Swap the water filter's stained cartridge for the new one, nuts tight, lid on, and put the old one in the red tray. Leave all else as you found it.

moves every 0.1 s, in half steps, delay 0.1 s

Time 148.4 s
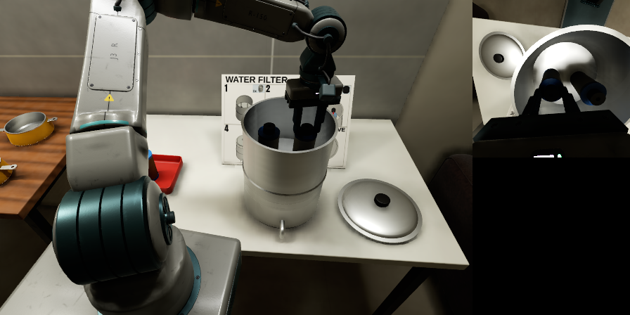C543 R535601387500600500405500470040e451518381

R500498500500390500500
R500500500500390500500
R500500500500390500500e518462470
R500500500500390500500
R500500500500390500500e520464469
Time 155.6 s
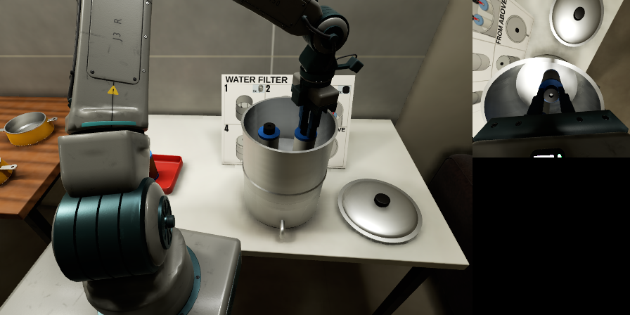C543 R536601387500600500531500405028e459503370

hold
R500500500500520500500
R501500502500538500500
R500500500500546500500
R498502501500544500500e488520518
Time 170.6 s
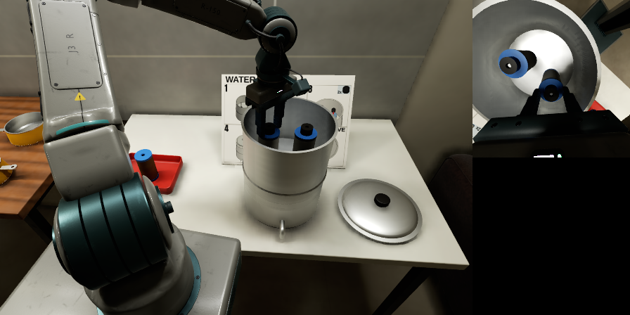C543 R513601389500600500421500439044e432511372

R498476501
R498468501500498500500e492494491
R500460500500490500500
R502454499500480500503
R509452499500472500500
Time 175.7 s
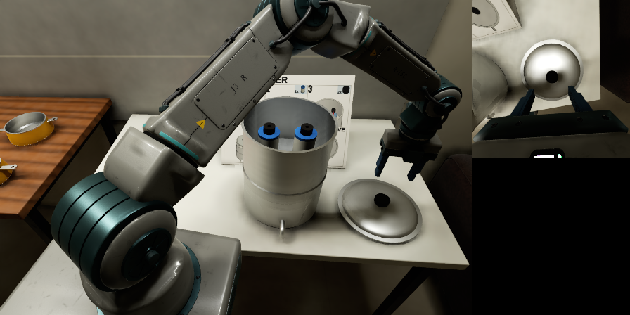C543 R592635376500600500598500479068e517533366

R503548501e514530503
R503540501e509526503
R500528500e507518503
R500520500e504512502
hold
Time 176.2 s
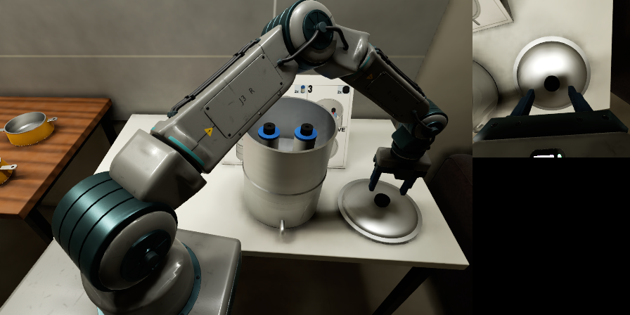C543 R593646376500600500598500478068e520539366

R500504500
hold
hold
R499508503
R499518503500500500493
R501530502
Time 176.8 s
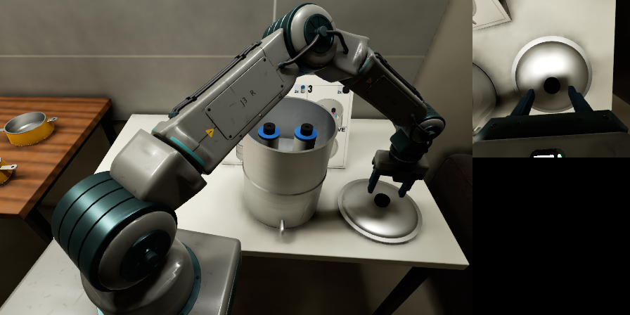C543 R593648376500600500598500478068e520541367

R501538502501500502492
R501538502501500502496
R500532500500500500495
R500522500
R500518500
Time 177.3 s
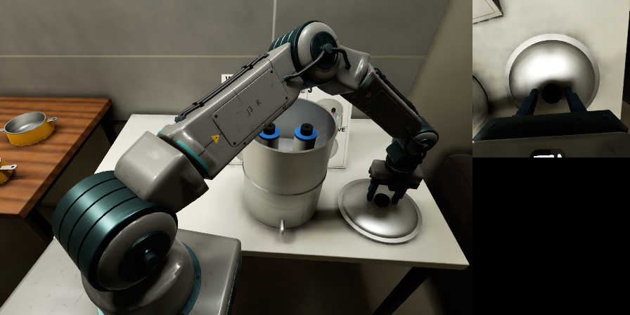C543 R593657376499600500598501478055e523547366

hold
hold
R498500501500500500492
hold
R500500500500500500492
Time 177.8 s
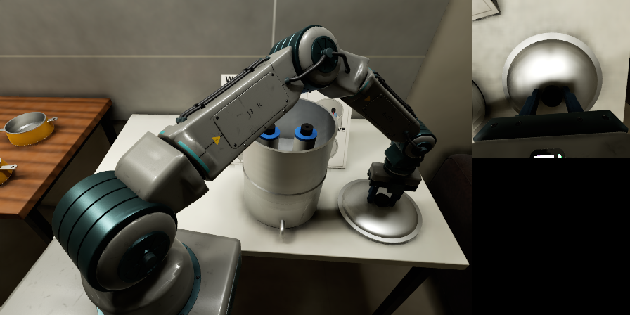C543 R593659376499600500598501478047e523548367

hold
R500500500500500500492
hold
R500500500500500500492
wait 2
R500488500
R502474499
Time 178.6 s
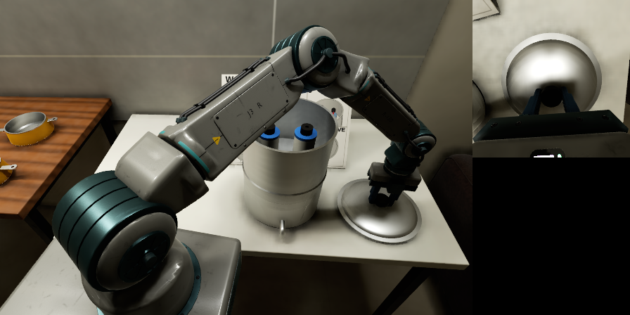C543 R593658376499600500598501478039e523548366

R502454499
R501440497e484464501
R500426500
R500416500
R503410501
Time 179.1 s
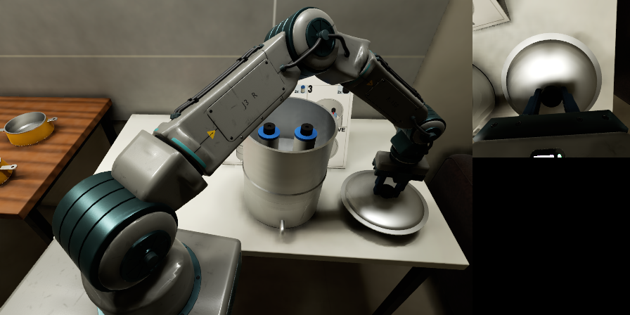C543 R593644376499600500598501478039e519537366

R504410499
R501410502
R498410501e477456494
R497408499e477458494
R497408499e479458490
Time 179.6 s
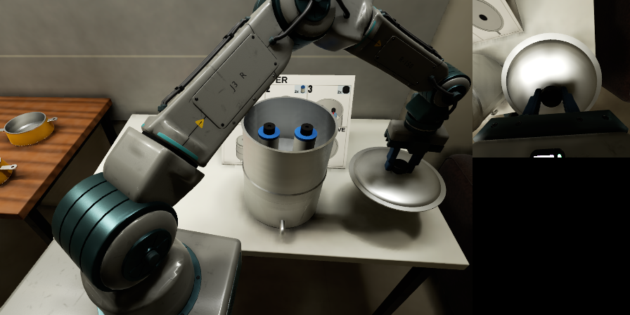C543 R594620376499600500598501478039e514525363

R497408499
R497408499
R497408499
R498408501
R501408502
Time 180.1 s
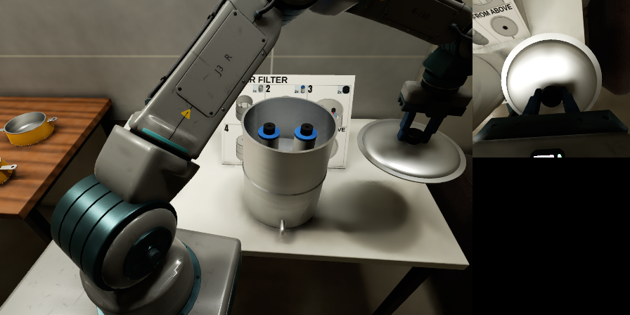C543 R593596376499600500598501478039e509514359

R501410502e491480487
R485418503
R462430509
R437454514
R419480517
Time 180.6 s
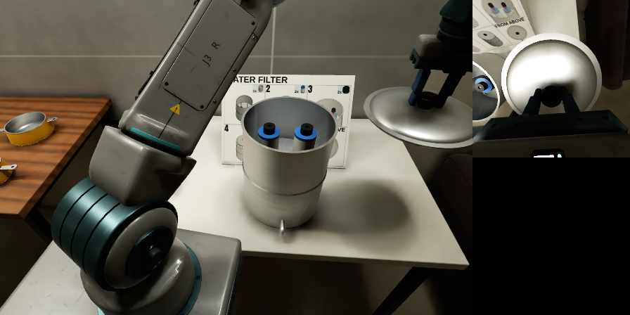C543 R588574377500600500598500478039e501505356

R410496518
R409500516e422460500
R409500516
R410500518
R414498516
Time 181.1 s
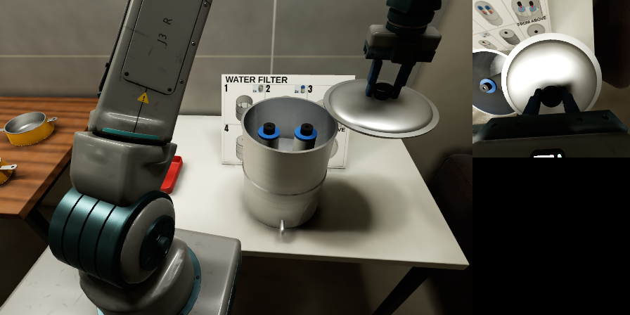C543 R564574382500600500598500478039e481494354

R414498516
R414500516
R414500516e443476476
R412498517
R412500517
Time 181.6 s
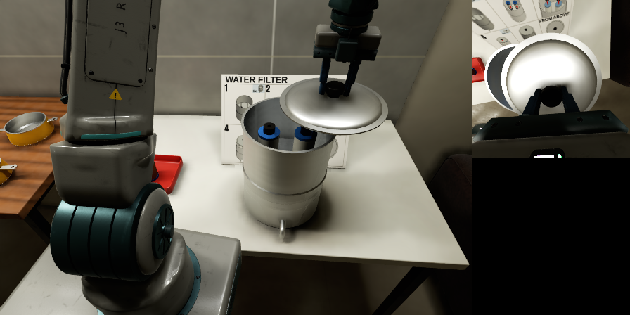C543 R541574386500600500598500478039e465486347

R424504513
R439510510
R461522507
R481532504
R492532503
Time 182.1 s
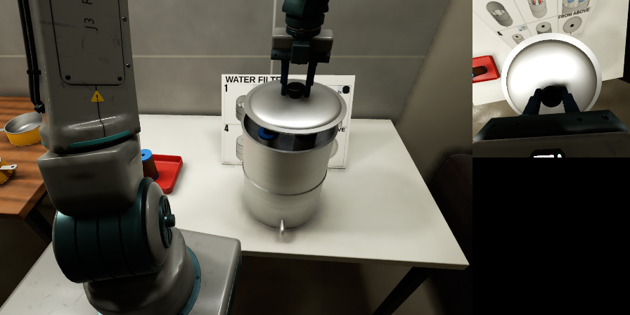C543 R525578389499600500598501478039e459484343

R498524501
hold
hold
R500498500
hold
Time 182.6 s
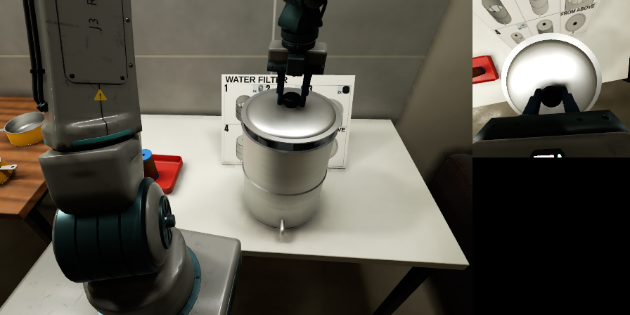C543 R524582389499600500598501478039e460484344

R500500500
R499502498
R499506496
R498506494
R499506496
R499502498
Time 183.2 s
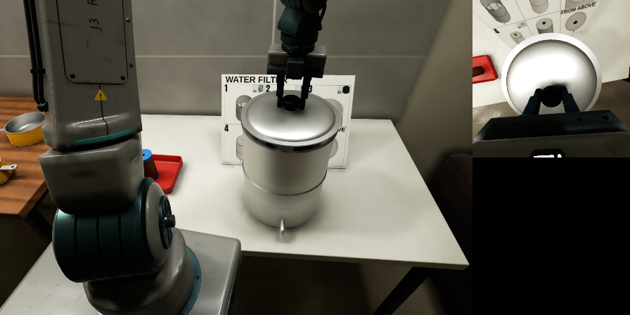C543 R524584388499600500598501478039e460484345

hold
hold
hold
R500504500
R500508500
R502508499
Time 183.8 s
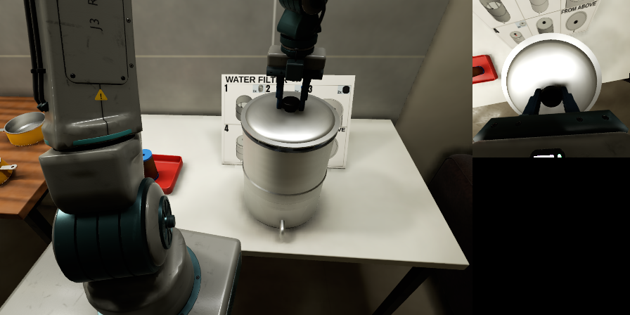C543 R524585388499600500598501478039e460485345

R502502499
hold
hold
R500504500
R500508500e495504511
hold
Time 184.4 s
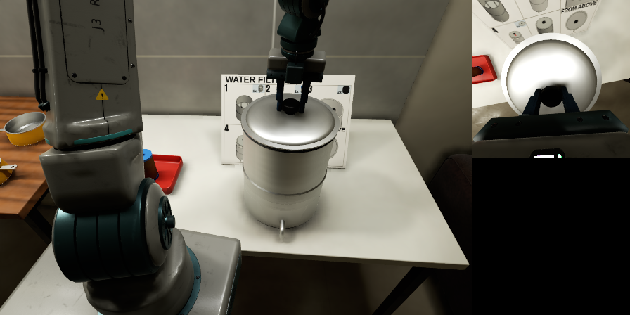C543 R524587388499600500598501478039e460485346

hold
R499498498
hold
hold
R500502500
R500506500
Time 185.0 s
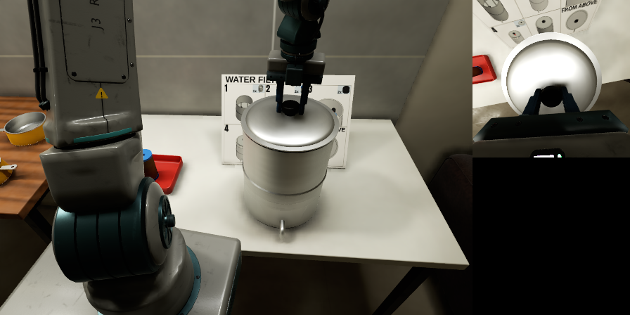C543 R524587388499600500598501478039e459485347

hold
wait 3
R499502498
R499504498
hold
hold
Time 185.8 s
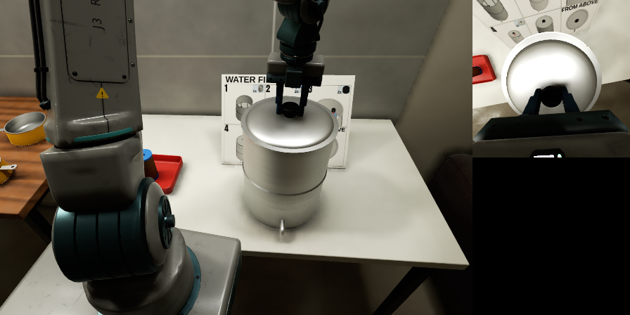C543 R524588388499600500598501478039e460486347

R499506498
R497508499
R497510499
hold
hold
R497504499
R497502499500500500531
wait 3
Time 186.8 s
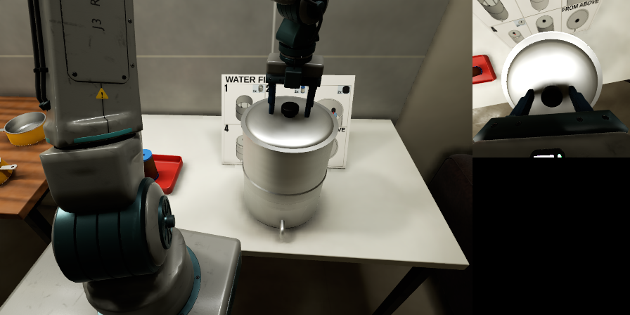C543 R524588388499600500598501478070e460486347

hold
hold
R502488499
R502474499500500500506
R500460500
R499448498500500500505
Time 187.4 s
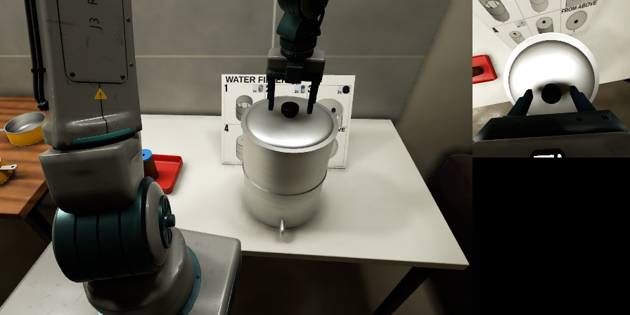C543 R524583388499600500598501478076e459484344

R502434496
R505424489500500500505
R508430473
R516440455498500501506
R520454440e505484448
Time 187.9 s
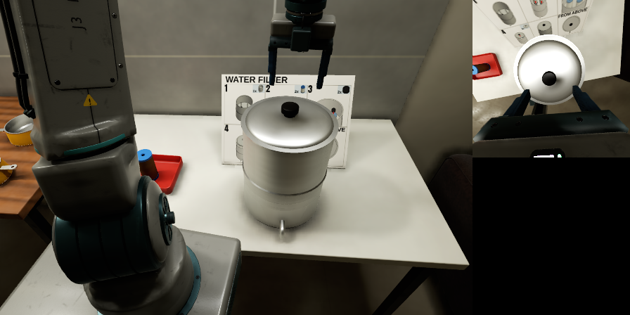C543 R526566382499600500598501479092e459479332

R523464431500500500505e506484442
R522472426
R526474424500500500505
R525476427
R523474431497500499504
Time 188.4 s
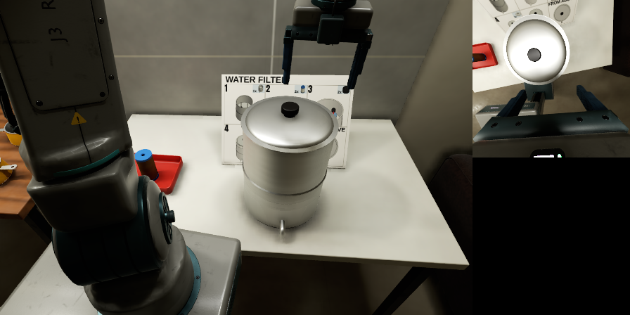C543 R532557363499600501598501479102e463475315

R519476436
R516480443500500500503
R515484451
R513486459
R510490472
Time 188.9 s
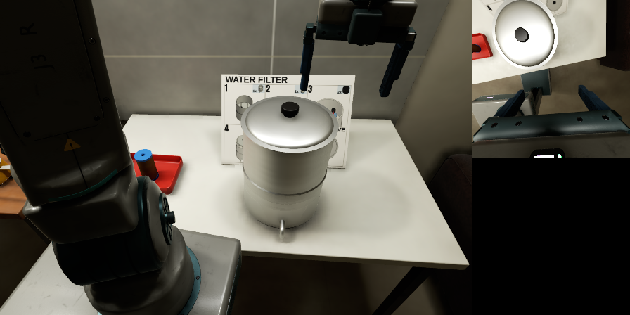C543 R537552349499600500598501479109e466474300

R506492481
hold
R501498497
hold
hold
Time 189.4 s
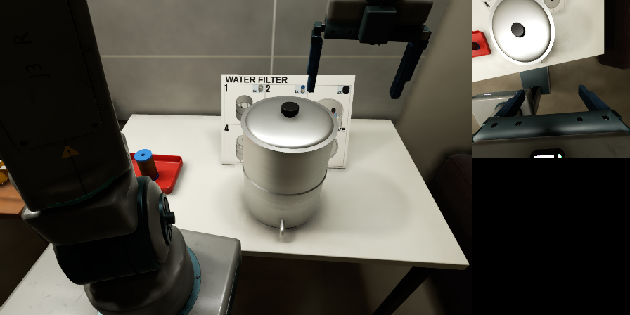C543 R538551346499600500598501479109e467474298

hold
hold
hold
hold
hold
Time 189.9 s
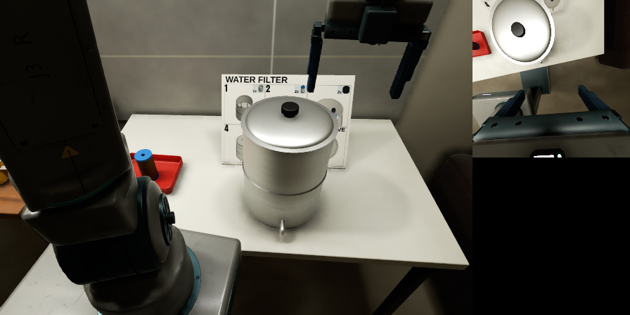C543 R538551346499600500598501479109e466474298

hold
hold
hold
hold
hold
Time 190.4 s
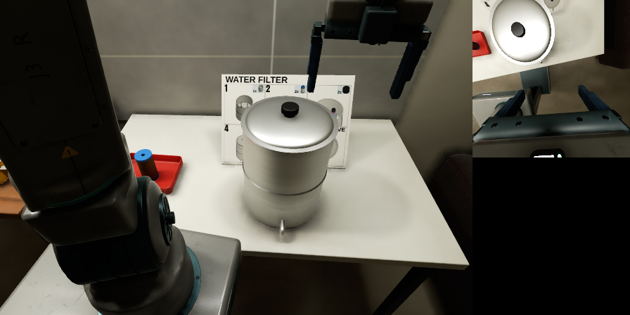C543 R538551346499600500598501479109e466474298

done
